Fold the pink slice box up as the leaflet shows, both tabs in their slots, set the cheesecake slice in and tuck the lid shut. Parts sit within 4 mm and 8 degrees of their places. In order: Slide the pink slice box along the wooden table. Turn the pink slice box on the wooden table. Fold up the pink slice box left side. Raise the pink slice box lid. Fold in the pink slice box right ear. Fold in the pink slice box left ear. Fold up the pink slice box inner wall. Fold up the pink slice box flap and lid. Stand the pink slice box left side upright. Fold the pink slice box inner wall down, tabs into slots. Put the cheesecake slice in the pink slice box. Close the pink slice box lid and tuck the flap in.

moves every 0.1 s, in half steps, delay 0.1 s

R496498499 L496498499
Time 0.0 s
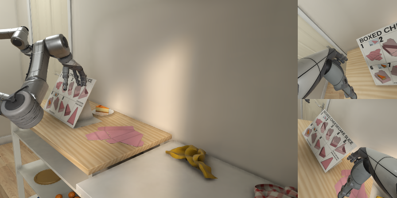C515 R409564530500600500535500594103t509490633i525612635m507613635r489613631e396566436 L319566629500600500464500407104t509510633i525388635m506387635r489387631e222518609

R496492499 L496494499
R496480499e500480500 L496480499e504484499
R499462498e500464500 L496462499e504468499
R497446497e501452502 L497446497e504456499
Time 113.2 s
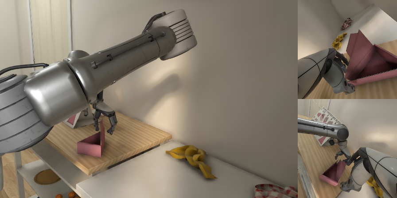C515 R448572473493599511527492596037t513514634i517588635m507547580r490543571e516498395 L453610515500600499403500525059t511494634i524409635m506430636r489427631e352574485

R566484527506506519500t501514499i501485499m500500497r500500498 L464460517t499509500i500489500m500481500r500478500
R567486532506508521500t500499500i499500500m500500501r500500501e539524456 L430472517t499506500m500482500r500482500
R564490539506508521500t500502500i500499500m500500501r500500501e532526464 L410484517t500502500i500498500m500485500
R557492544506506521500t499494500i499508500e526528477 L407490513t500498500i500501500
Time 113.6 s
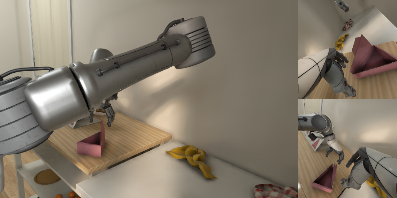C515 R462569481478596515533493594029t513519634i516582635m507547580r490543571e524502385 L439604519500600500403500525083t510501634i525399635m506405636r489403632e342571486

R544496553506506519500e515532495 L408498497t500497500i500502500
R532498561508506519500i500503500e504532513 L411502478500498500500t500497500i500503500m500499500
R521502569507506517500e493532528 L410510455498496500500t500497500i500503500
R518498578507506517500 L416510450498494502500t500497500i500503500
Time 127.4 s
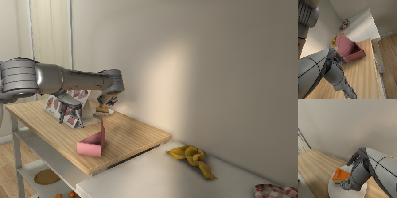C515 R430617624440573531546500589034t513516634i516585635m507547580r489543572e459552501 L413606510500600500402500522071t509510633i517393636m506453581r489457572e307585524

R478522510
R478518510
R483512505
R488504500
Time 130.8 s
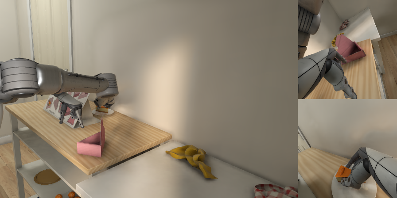C515 R426619627440573532547500588019t514523634i517571635m507547573r489545565e455556504 L413606510500600500402500522071t509510633i517393636m506453581r489457572e307585524

R505468487t499504499
R515464476t499504500
R527462464t499505500i500495499e539474475
R542470451t499506500i500494499r500500499e550476465
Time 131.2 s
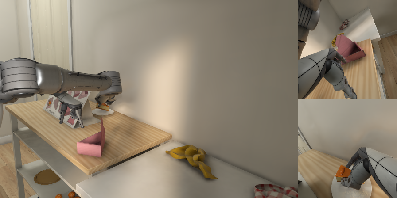C515 R431613622440574532547500588019t514523634i517571635m507547573r489545565e462552499 L413606510500600500402500522071t509510633i517393636m506453581r489457572e307585524

R550482442t499507499i501493499m500501498e553480457
R559494428500498500500t499507498i501492498r500501498e559482446
R563498416500494502500t499508498i502491497m500501497r500501498
R575502398500492502500t499508498m500501497r500501497
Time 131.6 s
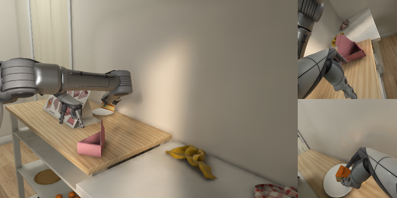C515 R442611610440574532546500589019t514523634i517569635m507548571r489546563e475548487 L413606510500600500402500522071t509510633i517393636m506453581r489457572e307585524

R583504386500490502500t499509499i501491498
R589508375500488500500t499509499m500500498
R589506375500486500500t499509499r499501499
R584504380498486502500t499509498
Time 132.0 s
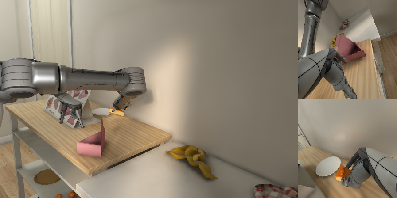C515 R460613587438574528540499592018t514524634i517568635m507548568r489546561e488540468 L413606510500600500402500522071t509510633i517393636m506453581r489457572e307585524

R580500389498488502500t499509498
R572500410498490502500t499509498e510446469
R562504431500492500500t499509498e506472481
R552516453t498508498e501492496
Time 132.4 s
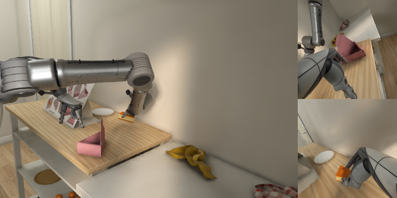C515 R475614568436573523534500594018t514524634i517568635m507548568r488547560e492528459 L413606510500600500402500522071t509510633i517393636m506453581r489457572e307586524

R542522471t498508499e498508508
R528534481t498508499
R519532485t498508499
R510526492498500500500t498509498
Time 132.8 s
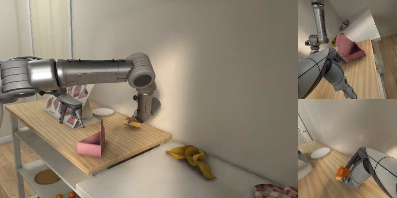C515 R483620564436573523533499594018t514524634i517568635m507548568r488547560e492531459 L413606510500600500402500522071t509510633i517393636m506453581r489457572e307585524

R503520496t498509498
R498510500500500500500t498509498i501493498
Rt498509498
Rt498508498
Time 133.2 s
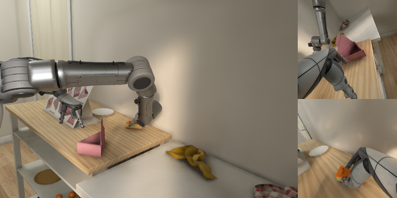C515 R483623564436573522533500595017t514525634i517569635m507548568r488547560e492533460 L413606510500600500402500522071t509510633i517393636m506453581r489457572e307585524

Rt498508498
Rt498508498
Rt498508499
Rt499506499i501494499
Rt499502500i500498500
R498500500t500499500i500501500
hold
Rt500499500i500501500
Ri500501500
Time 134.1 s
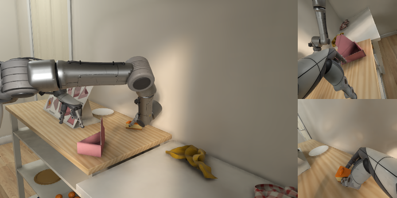C515 R484623564436573522533500594020t514523634i517570635m507548568r488547560e491533461 L413606510500600500402500522071t509510633i517393636m506453581r489457572e307585524

Rt500497500i500503500
R496496497t499493500i500509500m500499504r500499503
Rt498490500i499513500m500498507r501497506
Rt498490500i499514500m500498508r501497507
Rt499495500m500500507r500498507
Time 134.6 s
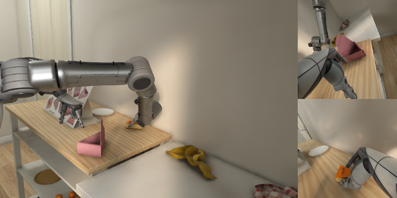C515 R483623564436573522533500595032t513515634i516581635m507547573r489545565e492533460 L413606510500600500402500522071t509510633i517393636m506453581r489457572e307585524

Rt500499500m500501505r500500503
Rt500502500r500500503
Rm500500502r500500504
Rt500502500
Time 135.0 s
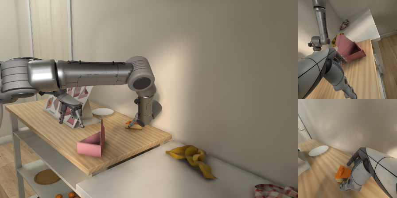C515 R484623564436573522533500594037t512513634i516587635m507547580r489543570e492533460 L413606510500600500402500522071t509510633i517393636m506453581r489457572e307585524

Rr500500505
R496498499
R496498499500500500500
R496496497498500498500
R493490495495500485500r500500501
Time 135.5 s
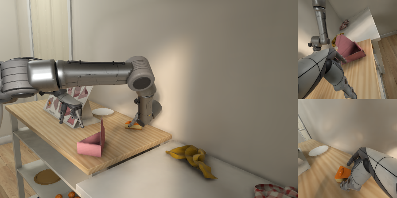C515 R484622564437574522533500594037t513514634i516587635m507547580r489543574e492532460 L413606510500600500402500522071t509510633i517393636m506453581r489457572e307585524

R491484492491500472500
R489478494487500461500r500500498
R487480493484500456500
R486480499483500450500r500500498
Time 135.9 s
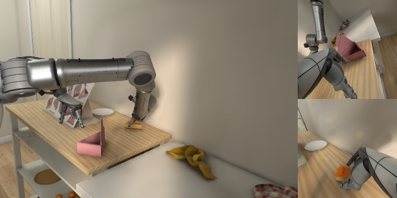C515 R483620562461591514533500594037t513514634i516587635m507547580r489543572e492526457 L413606510500600500402500522071t509510633i517393636m506453581r489457572e307585524

R485482503480498443500
R483482503477498439500
R481482502478500437500
R483484503478500437500
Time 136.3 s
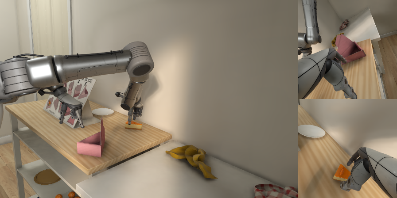C515 R482617563496600501533500594036t513514634i516587635m507547580r489543572e489518463 L413606510500600500402500522071t509510633i517393636m506453581r489457572e307585524

R485488503478500437500e465490567
R487490504477500439500e459500574
R485494503479500441500e459512574
R485496503478500443500e457520575
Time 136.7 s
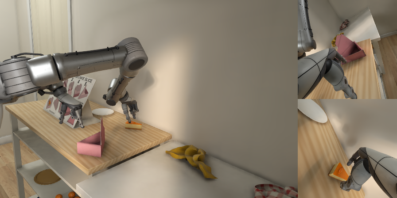C515 R482614563542590486533500594036t513514634i516587635m507547580r489543572e482517476 L413606510500600500402500522071t509510633i517393636m506453581r489457572e307585524

R486500499480500447500
R490500498487500463500
R492498498494500480500
R496498499
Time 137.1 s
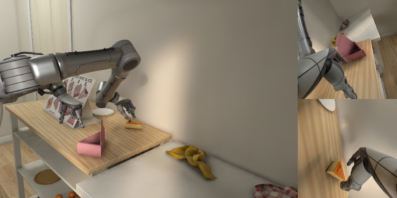C515 R481614563560577479533500594036t513514634i516587635m507547580r489543572e476520485 L413606510500600500402500522071t509510633i517393636m506453581r489457572e307585524

R498498500498500498500
hold
hold
hold
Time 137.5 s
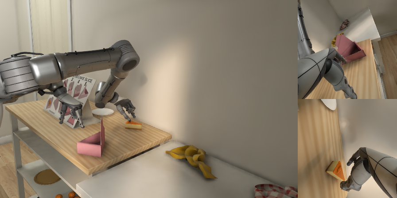C515 R481614563561577479533500594036t513514634i516587635m507547580r489543572e475520486 L413606510500600500402500522071t509510633i517393636m506453581r489457572e307585524

hold
hold
R500498500
hold
hold
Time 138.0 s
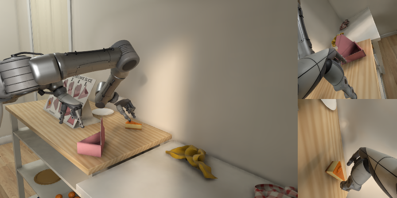C515 R481614563561577479533500594036t513514634i516587635m507547580r489543572e475520486 L413606510500600500402500522071t509510633i517393636m506453581r489457572e307585524

hold
R495510503
R497522506
R497528506
R498524500
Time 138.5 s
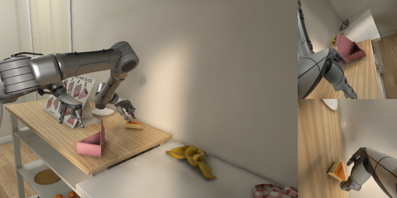C515 R481617564561576478533500594036t513514634i516587635m507547580r489543572e474523488 L413606510500600500402500522071t509510633i517393636m506453581r489457572e307585524

R496518497
R498512498
R498506500
hold
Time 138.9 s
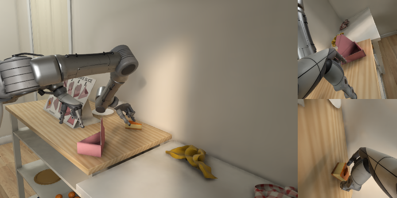C515 R481621564561577478533500594036t513514634i516587635m507547580r489543572e474525489 L413606510500600500402500522071t509510633i517393636m506453581r489457572e307585524

hold
R498498498
Ri500498500
Rt500503500i500495500
Rt501506500i500491500
Rt501509500i500490500
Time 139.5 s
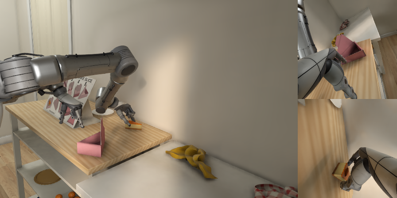C515 R481622565561577479533500594032t513516634i516582635m507547580r489543572e474526489 L413606510500600500402500522071t509510633i517393636m506453581r489457572e307585524

Rt501509500i500489500
Rt501509500i500489500
Rt499495500i501489500
Rt500501499i501497499r500500499
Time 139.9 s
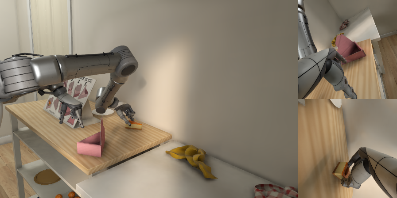C515 R481621565561577479533500594021t514523635i516574636m507547580r489543572e474526489 L413606510500600500402500522071t509510633i517393636m506453581r489457572e307585524

Rt500507498i501495498m500500497r500500497
Rt501511498i500498498
Rt501511499i500495499m500500496r500500497
Rt501509499i501493499m500500497r500500497
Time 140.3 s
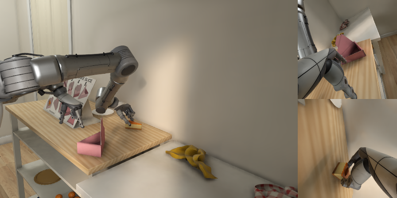C515 R481622565561577479533500594019t514524634i516572635m507547577r489543569e474526489 L413606510500600500402500522071t509510633i517393636m506453581r489457572e307585524

Rt500507499m500500497r500500497
Rt500506499m500500497r500500497
hold
R498496498t500507499m500500497r500501497
R498488500
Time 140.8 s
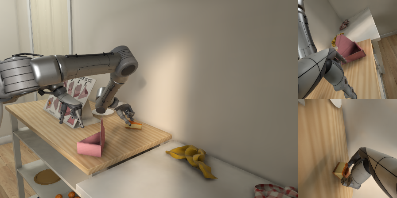C515 R481621565561577479533500594018t514524634i517571635m507547573r489543565e474526489 L413606510500600500402500522071t509510633i517393636m506453581r489457572e307585524

R496480499
R498470500t500506499m500501498r500501499e498482498
R498460498e499476496
R498436500e502464490
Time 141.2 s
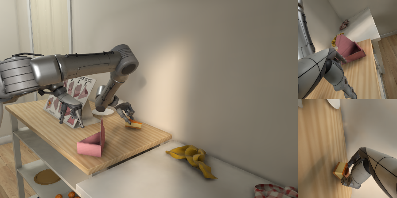C515 R481617565561577479533500594018t514525634i517571635m507548570r489545562e474522488 L413606510500600500402500522071t509510633i517393636m506453581r489457572e307586524

R496414499e503452484
R494400499t501508499i501493498r500501499e502446480
R493404497500498500500e502450478
R491416492498492500500
